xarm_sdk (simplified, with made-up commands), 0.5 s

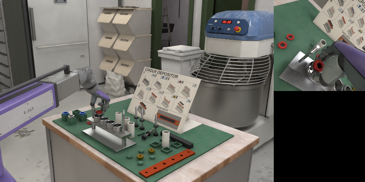R 692 297 1024, -14 0 -99, 99 -1 -14, 27, tips 16 26 121, 23 69 122, 5 68 123, -8 29 65, -17 30 58. Base. Camera -67 -809 1550, 65 70 -30, 74 -68 0
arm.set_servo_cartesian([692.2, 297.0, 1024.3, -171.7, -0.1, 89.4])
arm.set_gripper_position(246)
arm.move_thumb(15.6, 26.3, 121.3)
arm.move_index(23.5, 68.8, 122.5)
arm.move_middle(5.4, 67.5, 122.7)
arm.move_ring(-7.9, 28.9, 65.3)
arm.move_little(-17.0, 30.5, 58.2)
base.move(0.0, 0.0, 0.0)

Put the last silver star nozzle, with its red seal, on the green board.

arm.set_servo_cartesian([689.2, 297.4, 1060.6, -171.7, -0.1, 89.4])
arm.set_gripper_position(112)
arm.move_thumb(16.6, 42.0, 117.0)
arm.move_index(22.6, 61.3, 120.9)
arm.move_middle(5.4, 58.4, 119.6)
arm.move_ring(-8.6, 29.1, 63.4)
arm.move_little(-16.9, 30.5, 57.6)
base.move(0.1, 0.0, 0.0)
